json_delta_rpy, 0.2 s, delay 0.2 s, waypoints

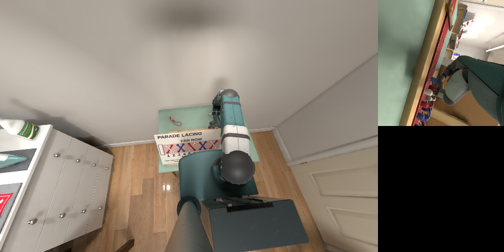R 397 -46 49, -51 69 -52, -81 -59 0, 0, tips 16 36 106, 20 48 107, 6 45 63. Base. Head -6 63. Camera 2 167 965, 45 -4 -89, -10 -100 0

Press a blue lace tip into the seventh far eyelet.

{"arm": {"position": {"x": 4.2, "y": -1.9, "z": -1.8}, "rotation": {"roll": -0.1, "pitch": 0.0, "yaw": 0.7}, "thumb": {"thumb_x": 2.8, "thumb_y": 7.5, "thumb_z": -3.0}, "index": {"index_x": 1.8, "index_y": -7.4, "index_z": -5.0}, "middle": {"middle_x": -0.1, "middle_y": 0.0, "middle_z": -0.2}}}
